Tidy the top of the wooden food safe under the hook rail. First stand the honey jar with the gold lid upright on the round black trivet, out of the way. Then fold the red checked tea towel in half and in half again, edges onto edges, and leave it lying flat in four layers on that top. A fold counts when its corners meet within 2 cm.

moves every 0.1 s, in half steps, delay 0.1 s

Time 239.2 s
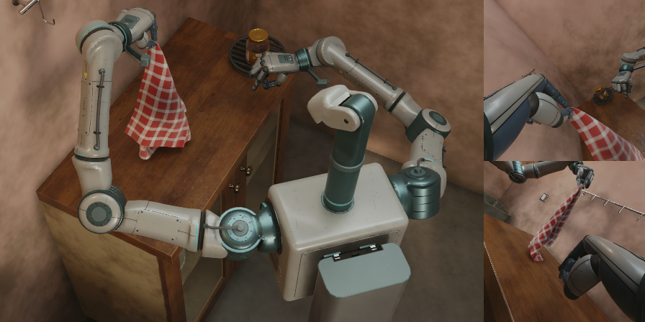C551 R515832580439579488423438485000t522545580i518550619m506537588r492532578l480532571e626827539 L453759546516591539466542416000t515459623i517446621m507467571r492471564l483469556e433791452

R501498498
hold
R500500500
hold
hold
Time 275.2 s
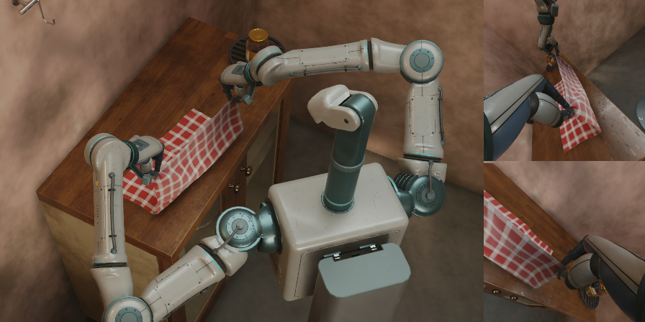C551 R501820559505599512418497558000t517542621i521556621m505530575r492526570l482529563e604758530 L454817496504600508450509414000t515460623i517446621m507467571r492471564l483469556e449810398

hold
hold
R500500500
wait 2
R496504502 L498504503
R494508506 L494510506
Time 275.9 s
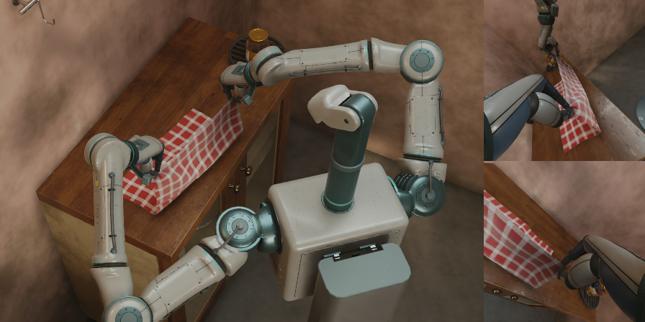C551 R501820559505599512418497558000t517542621i521556621m505530575r492526570l482529563e604758530 L454817496504600508450509414000t515460623i517446621m507467571r492471564l483469556e449810398

R490512508 L491514507
R490514508 L490514508
R489516510 L488514509
R488516509 L487516511
R487518511500498500500 L487518511
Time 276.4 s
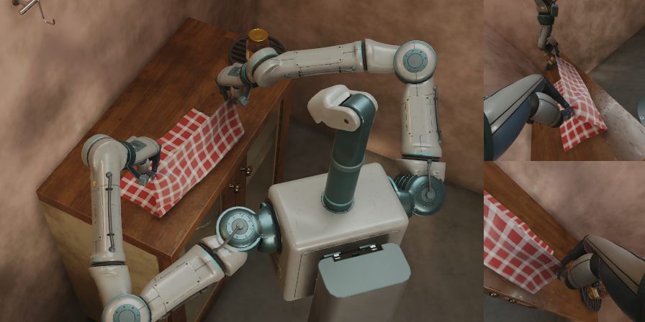C551 R498824561505599512418497558000t517542621i521556621m505530575r492526570l482529563e601760531 L451821499505600508450509414000t515460623i517446621m507467571r492471564l483469556e448810399

R487518511e487516511 L487518511
R486518512 L486520512500498500500
R486518512 L486520512
R486520512 L486520512
R486520512501500498500 L483522513
